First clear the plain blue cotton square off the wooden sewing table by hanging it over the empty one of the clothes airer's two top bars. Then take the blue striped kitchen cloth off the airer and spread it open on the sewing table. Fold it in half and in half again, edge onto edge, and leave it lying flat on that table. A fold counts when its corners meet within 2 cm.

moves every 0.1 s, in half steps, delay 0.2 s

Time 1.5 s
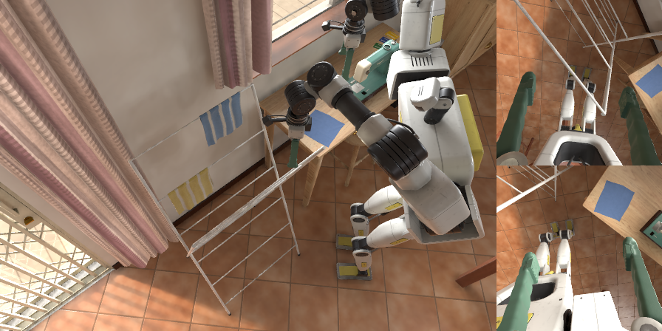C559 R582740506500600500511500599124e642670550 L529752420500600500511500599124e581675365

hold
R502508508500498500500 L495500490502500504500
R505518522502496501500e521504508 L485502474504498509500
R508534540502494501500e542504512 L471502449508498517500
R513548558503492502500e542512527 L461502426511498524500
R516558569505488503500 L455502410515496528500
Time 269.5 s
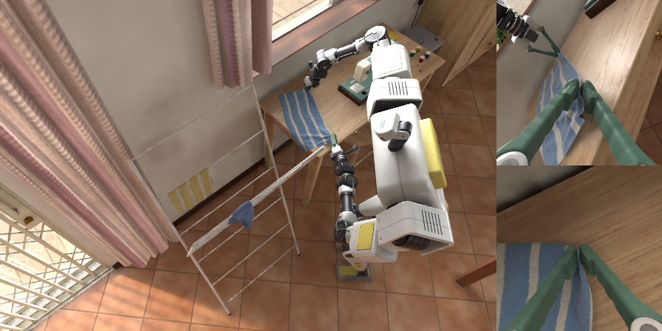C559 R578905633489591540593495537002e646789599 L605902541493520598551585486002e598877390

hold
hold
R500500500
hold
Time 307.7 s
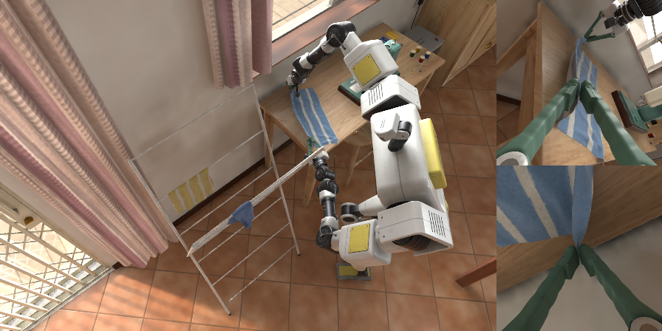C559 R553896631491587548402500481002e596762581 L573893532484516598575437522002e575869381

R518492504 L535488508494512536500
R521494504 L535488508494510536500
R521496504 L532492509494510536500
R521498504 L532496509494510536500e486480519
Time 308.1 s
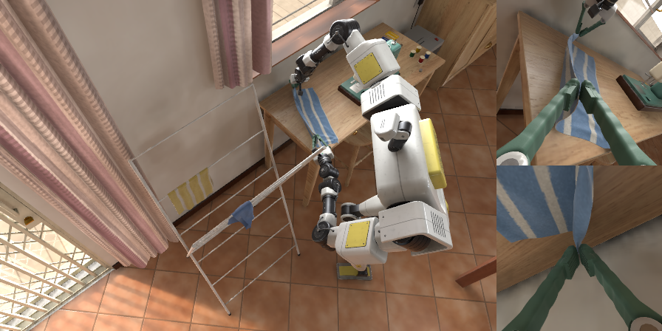C559 R557894632491587548402500481002e600760582 L580889533488516598591461517002e571865384

R518500504 L535500508494512536500e487480520
R521502504 L535502508497512536500e489482521
R524504503 L535506508497512536500
R521506504 L535508508497512536500
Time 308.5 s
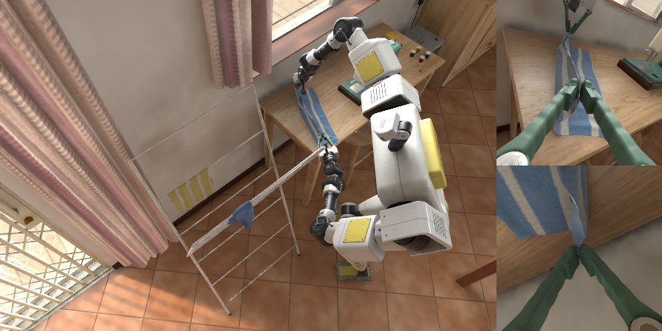C559 R561893633491587548402500481002e603759584 L587889535491518598599489511002e568861388

R521510504 L537508509497512536500
R521510504 L535512508495512537500
R519510503 L533512507497512538500e507498516
R518512502 L532512506497512536500e511504512
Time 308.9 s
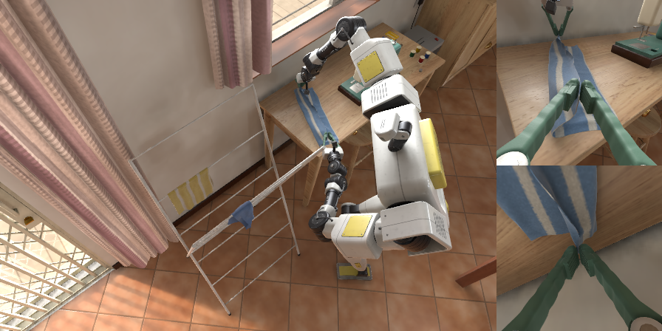C559 R566895634491587548402500481002e606760586 L595891537496518598599516502002e568859393

R517512503 L529512506497512536500e517510506
R515510502 L528512508498512537500e515508507
R513510501 L527514505501512536500e516510505
R513512501 L526514504501512536500e521516501
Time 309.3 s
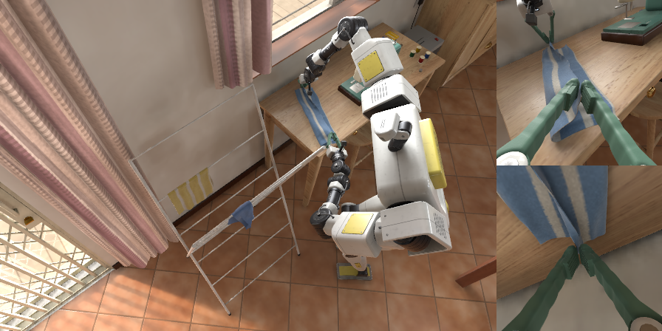C559 R570897634491587548402500481002e608761587 L602893538499519598590543492002e571860395

R513514501 L523514505498512537500e519514500
R513514501 L523516505498512537500e517510503
R511514502 L521518504498512537500e514508504
R511514502 L519518503500512533500e511508505
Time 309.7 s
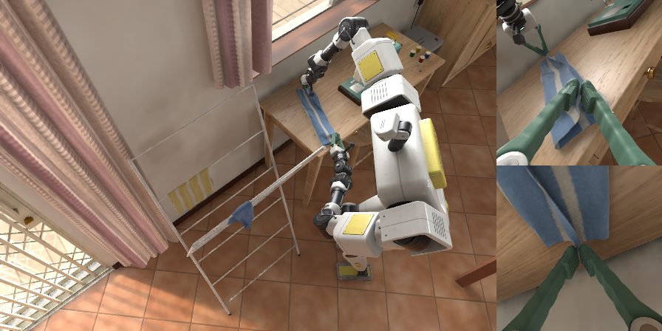C559 R573900634491587548402500481002e609763588 L607896540503520598574566485002e575863396

L511510502499508521500e508504503
L504504500e503500502
hold
hold
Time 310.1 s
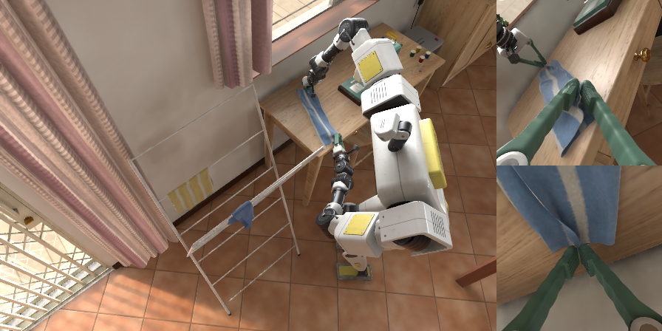C559 R575902635491587548402500481002e610764589 L610899540505521598558579480002e577864396

hold
hold
L500498500502500501500
L501498498
hold
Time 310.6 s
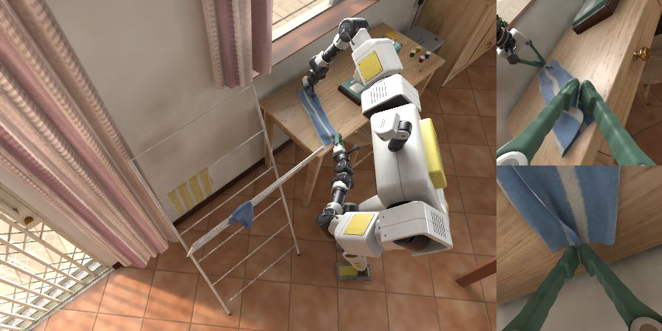C559 R575902635491587548402500481002e610764589 L610899540505521598558579480002e577864396

hold
hold
hold
hold
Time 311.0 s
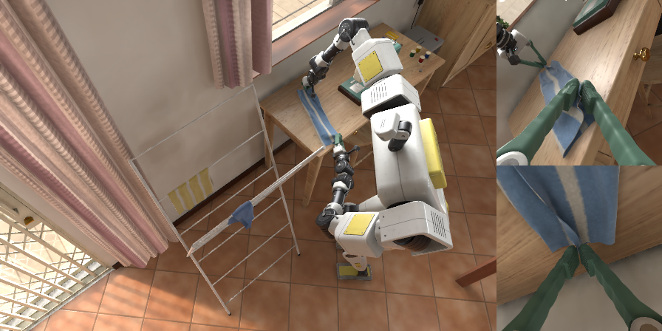C559 R575902635491587548402500481002e610764589 L611899540505521598558579480002e577864396

hold
hold
hold
hold
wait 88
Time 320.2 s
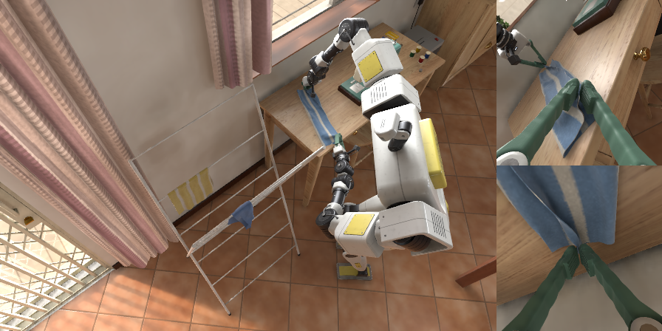C559 R575902635491587548402500481002e610764589 L611899540505521598558579480002e577864396

hold
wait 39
R500502500498500499500
R502504501494500499500 L502502501499500502500
R503506499485500498500 L505502503500502504500
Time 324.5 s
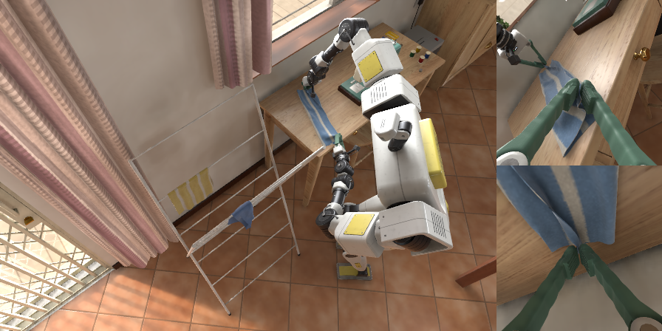C559 R575902635491588548402500481002e610764589 L611899540505521598558579480002e577864396

R503508499479500496500 L508504503500504507500
R503510502473500495500 L509506501502504508500e507508500
R503510502471500494500 L509506501502502508500e514512497
R503508502473500495500 L508504503500502507500e514510497
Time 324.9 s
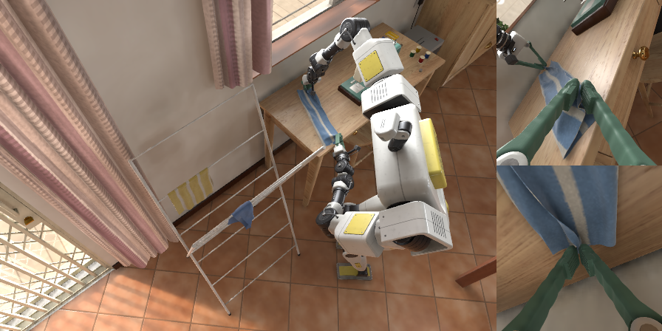C559 R575904635493593537402500481002e613765590 L612900540506521598554581479002e577864397

R502506501479500496500 L508502503500502507500e511508497
R503504499485500498523 L504504500500502504514e509508496
Le507506497
L500500500
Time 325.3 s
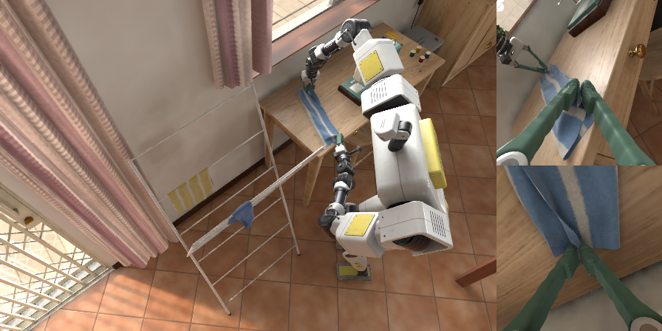C559 R576906635497598519402500481002e613768591 L614901541507521598549584479002e580866396

R500502500500500500500
hold
R500500500
R502500501 L501500498
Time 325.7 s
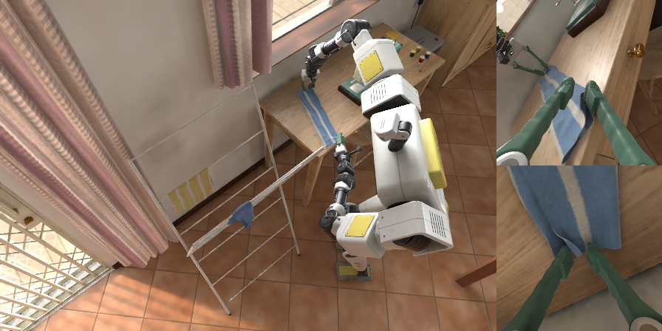C559 R576906635497598517402500481025e613768591 L614901541507521598549584478016e580867396

R514500504 L507498488
R527500505 L512498477
R533500507 L514498474
R535500508 L514498474
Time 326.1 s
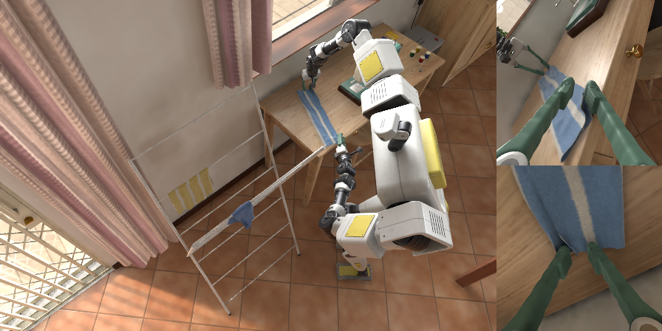C559 R578906636497598517402500481025e614768591 L615901539507521598549584478016e580867395

R532500509 L515498472
R532500509 L514498471500500500506
R533498507 L506492468
R532492506500500500507e514486500 L496490465502500501514
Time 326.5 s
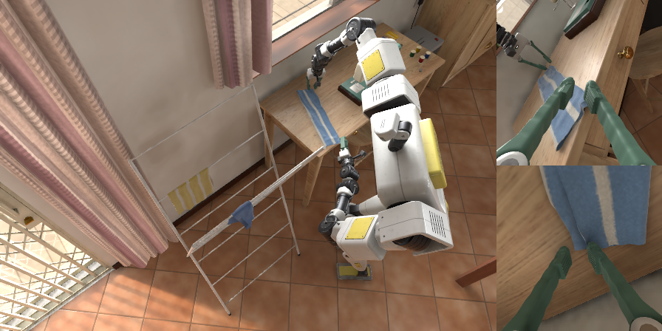C559 R586906637497598517402500481025e621767593 L618900532507521597549584478016e579869389

R521472501504500500500e510466492 L488486462
R510450495509500501511e508446484 L485486464
R505444492509500501500e507444481 L491490478
R505450492507500500500e504452482
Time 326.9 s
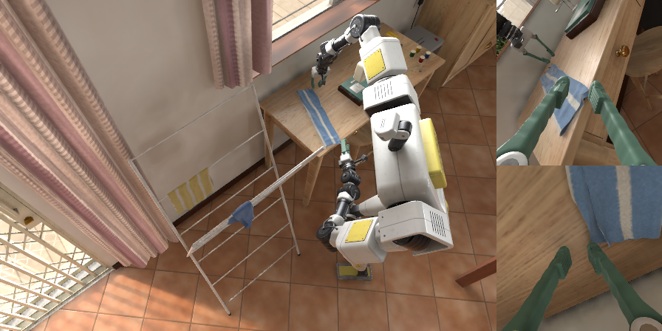C559 R591902638496598519402500481028e623763592 L617898525507521598549585479030e577869383

R503472495504500500500e502472489
Re502490497
hold
hold
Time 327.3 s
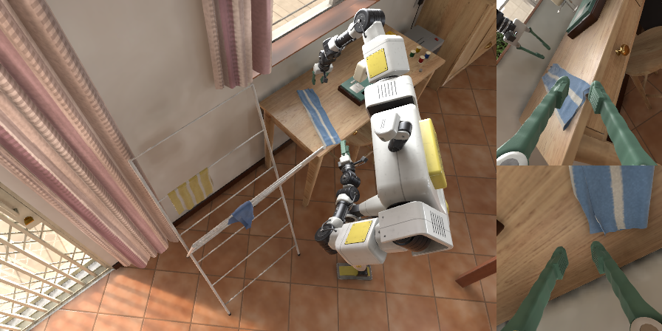C559 R592893636495597524402500481036e625753589 L616897523507521598549585479030e575869381

R500500500496542510488 L498498477498502503503
R500500500494582520476 L495496452497502508508e476492463
R498500499495596523500 L493494425499502513500e470492443
R497498501495596523475 L492492408498500518511e470492427
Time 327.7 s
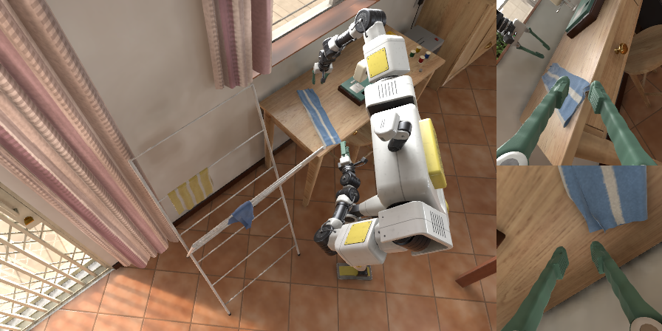C559 R592893636495597523400495502030e626754589 L615897520507522597547585478030e574869379

R499498502497598524500 L491492398499502521500e471490418
R502500501497598524500 L489492397500502519505e474486413
R501502498495596523500 L490492395498502518500e482486408
R496502500494590520500 L490492395499502521505e489484405
